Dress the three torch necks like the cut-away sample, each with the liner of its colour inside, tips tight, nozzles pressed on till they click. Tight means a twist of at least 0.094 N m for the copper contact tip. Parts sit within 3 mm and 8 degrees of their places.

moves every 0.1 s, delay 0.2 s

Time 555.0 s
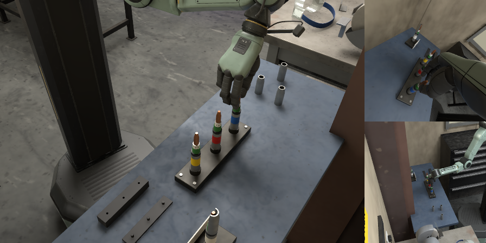C544 R539652428500600501439501420022t520538648i531582651m509576650r487548580e473601483

R497500499500458500500
R498500499500461500500
R499500500500464499500
R500500500500465499500
R499500499500466499500
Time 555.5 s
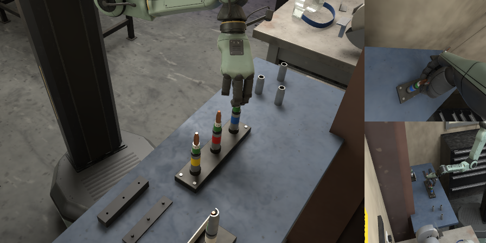C544 R538652429499600501510501401017t520538648i530574650m508574650r487548580e452611488

R499500499500468499500
R499500499500470499500
R499500499500470499500
R499501500500470500500
R500500499501470500500
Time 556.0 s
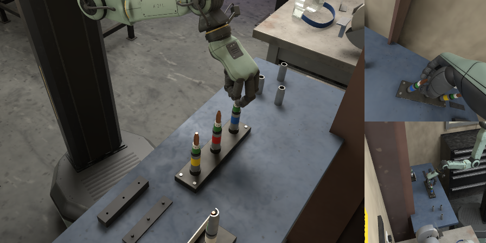C544 R538652429499600500567501426017t520538648i530574650m508574650r487548580e442613489

R500499498501470499500
R500500498501469499500
R500501499501468500500
R500500499501468500500
R500500499500477500500
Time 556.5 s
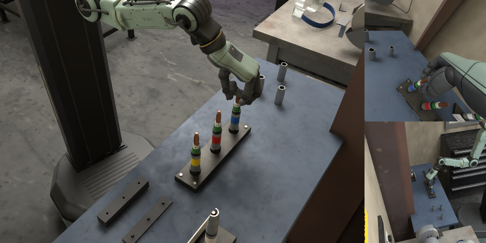C544 R538652428499600499597501475017t520538648i530574650m508574650r487548580e442613484

R500500499500490500500
hold
R499499500501500500500
hold
hold
